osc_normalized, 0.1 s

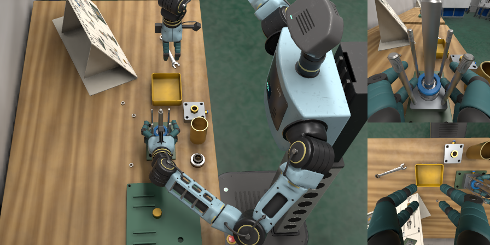R 416 -242 231, 0 0 -100, 0 100 0, 40, tips 18 -28 131, 19 28 131, -19 28 131, -19 -28 131. L 458 -29 87, 0 -93 -37, -100 0 0, 74, tips 18 45 131, 19 -45 131, -19 -29 134, -19 31 134. Base. Camera 497 816 1447, -7 -54 -84, -100 6 5

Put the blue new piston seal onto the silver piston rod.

[0.000, 0.000, 0.000, 0.000, 0.000, 0.000, 0.28, 0.000, 0.000, 0.000, 0.000, 0.000, 0.000, 0.000, 0.000, 0.000, 0.000, 0.000, 0.000, 0.000, -0.004, -0.014, 0.000, 0.000, 0.000, -0.32, 0.000, 0.000, 0.000, 0.000, 0.000, 0.000, 0.000, 0.000, 0.000, 0.000, 0.000, 0.000, 0.000, 0.000, 0.000]
